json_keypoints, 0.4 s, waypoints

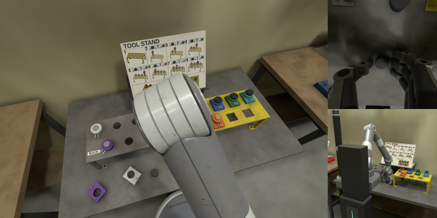R 509 -20 24, 0 0 -100, -1 -100 0, 48, tips 0 -37 176, 30 35 178, 0 35 178, -30 35 178. Base. Camera 222 151 839, 52 -14 -84, -27 -96 0
{"arm": {"points": [509.7, -20.8, 144.0, 509.9, 13.8, 24.1, 508.9, -54.4, 23.8], "thumb": [0.0, -36.8, 175.7], "index": [30.3, 34.9, 178.2], "middle": [0.0, 34.7, 178.2], "ring": [-30.3, 34.9, 178.2]}, "base": [0.0, 0.0, 0.000]}

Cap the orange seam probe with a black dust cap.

{"arm": {"points": [509.9, -21.0, 143.7, 509.8, 2.6, 23.9, 509.1, -43.2, 23.6], "thumb": [0.0, -27.5, 175.7], "index": [30.3, 25.7, 178.2], "middle": [0.0, 25.7, 178.2], "ring": [-30.3, 25.6, 178.3]}}
